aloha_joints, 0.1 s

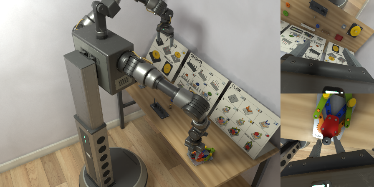R joints 49 83 -111 98 -29 -12 -90, 226 -586 45, 0 0 -100, 17 -99 0, 40. L joints 131 -10 -133 83 -42 46 -172, 538 -13 461, 0 0 -100, 0 100 0, 110. Torso joints 868. Base. Camera -715 -1220 1449, 50 59 -64, 75 -66 -2
[2.293, -0.183, -2.318, 1.450, -0.738, 0.801, -3.007, 1.00, 0.857, 1.444, -1.938, 1.714, -0.508, -0.209, -1.575, 0.36, 0.868, 0.000, 0.000, 0.000]

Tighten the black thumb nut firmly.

[2.298, -0.182, -2.318, 1.447, -0.739, 0.808, -3.009, 1.00, 0.951, 1.446, -2.039, 1.725, -0.501, -0.209, -2.107, 0.36, 0.864, 0.000, 0.000, 0.000]
